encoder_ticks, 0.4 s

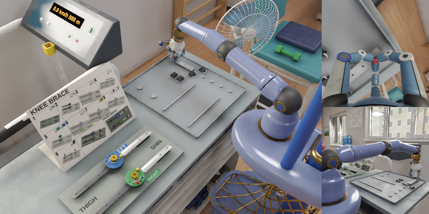R joints 7 74 -17 27 18 69 55, 755 -139 30, 20 -4 -98, 32 -94 10, 8, tips 0 -12 132, 10 6 132, -11 6 132. Torso joints 538. Base. Camera -128 1030 1138, 44 -53 -72, -76 -65 1
2133,2893,1852,2351,2250,2829,2677,8,0,-12,132,10,6,132,-11,6,132,538,0,0,2048

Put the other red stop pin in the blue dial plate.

2134,2883,1851,2348,2249,2841,2678,0,0,-9,130,5,3,128,-4,2,128,538,0,0,2048
